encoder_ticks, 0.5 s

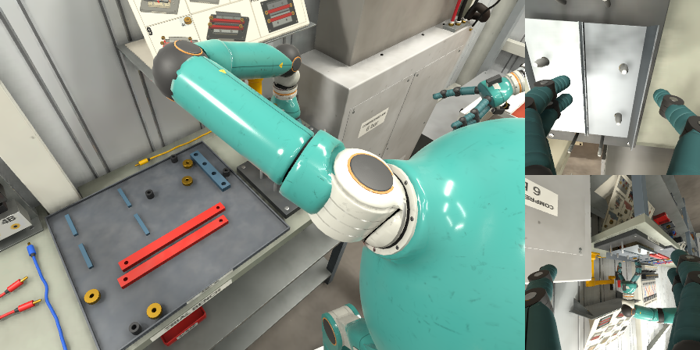R joints 13 58 27 119 110 -80 -138, 398 -284 151, 26 79 -56, -95 31 0, 126, tips 0 -75 146, 12 74 147, -12 74 147. L joints 118 67 -99 108 -75 71 84, 471 178 94, -7 -2 -100, 92 39 -7, 95, tips 0 57 145, 12 -56 147, -12 -56 147. Torso joints 415. Base. Camera -146 431 683, 64 -20 -74, -29 -96 0
2198,2711,2353,3404,3301,1136,479,126,0,-75,146,12,74,147,-12,74,147,3396,2809,919,3271,1192,2860,3000,95,0,57,145,12,-56,147,-12,-56,147,415,0,0,2048

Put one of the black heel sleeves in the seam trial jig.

2198,2712,2353,3405,3301,1136,480,126,0,-75,146,12,74,147,-12,74,147,3396,2822,919,3277,1192,2863,2992,70,0,41,145,12,-44,147,-12,-44,147,415,0,0,2048
